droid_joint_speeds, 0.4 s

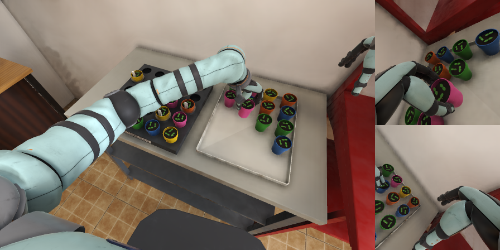R joints 136 77 -127 114 100 -56 79, 505 -244 288, 0 0 -100, 100 0 0, 81, tips 13 -10 103, 18 89 104, 3 89 105. L joints 66 18 -48 77 77 -78 27, 543 -63 105, 0 0 -100, -58 81 0, 43, tips 13 -10 105, 18 -66 106, 4 -66 106. Torso joints 292. Base. Head 15 50. Camera 107 19 551, 56 17 -81, 26 -97 -2

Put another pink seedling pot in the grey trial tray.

[0.00, 0.00, 0.00, 0.00, 0.00, 0.00, 0.00, 0.00, 0.000, 0.000, 0.000, 0.000, 0.000, 0.000, 0.000, 0.000, 0.000, -0.02, 0.47, 0.09, 0.66, 0.12, -0.40, 0.75, 0.65, 0.000, 0.000, 0.000, 0.000, 0.000, 0.000, 0.000, 0.000, 0.000, 0.000, 0.000, 0.000, 0.000, 0.00, 0.00]
